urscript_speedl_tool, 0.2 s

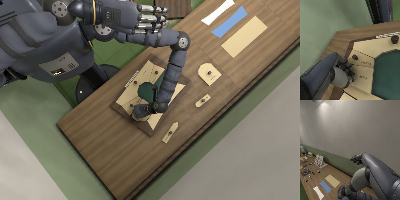R -6 482 343, 55 64 53, 82 -30 -48, 96, tips 15 -12 123, 21 106 124, 4 106 125, -13 107 122, -28 104 102. L -44 1131 136, 0 100 -1, 100 0 9, 10, tips 15 -33 124, 21 -59 125, 4 -59 125, -13 -54 121, -28 -56 109. Camera 1181, 1 99 17, 100 -1 0

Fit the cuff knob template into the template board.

speedl(in_tool([0.000, 0.000, 0.000, 0.00, 0.00, 0.00]), a=5) # right
rq_move(0) # right
set_thumb([0.000, 0.000, 0.000]) # right
set_index([0.000, 0.000, 0.000]) # right
set_middle([0.000, 0.000, 0.000]) # right
set_ring([0.000, 0.000, 0.000]) # right
set_little([0.000, 0.000, 0.000]) # right
speedl(in_tool([0.000, 0.002, 0.012, 0.00, 0.00, 0.00]), a=5) # left
rq_move(255) # left
set_thumb([0.000, 0.000, 0.000]) # left
set_index([0.000, 0.000, 0.000]) # left
set_middle([0.000, 0.000, 0.000]) # left
set_ring([0.000, 0.000, 0.000]) # left
set_little([0.000, 0.000, 0.000]) # left
